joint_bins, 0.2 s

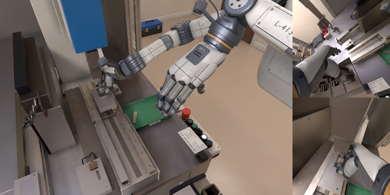R joints 46 48 -51 80 15 -83 125, 560 -400 104, 47 -3 -88, 0 -100 3, 8, tips 18 31 106, 18 62 108, 6 44 66, -10 42 59, -21 41 53. L joints 102 12 -82 102 66 -97 87, 440 -49 305, 0 0 -100, -100 0 0, 96, tips 15 12 123, 21 -106 124, 4 -106 125, -13 -107 122, -28 -104 102. Torso joints 755. Camera 671 225 632, -32 -65 -68, -89 45 -1

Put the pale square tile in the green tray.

128 128 128 129 128 128 128 12 128 128 128 128 128 128 128 128 128 128 128 128 128 128 128 128 128 128 128 128 128 128 255 128 128 128 128 128 128 128 128 128 128 128 128 128 128 128 128
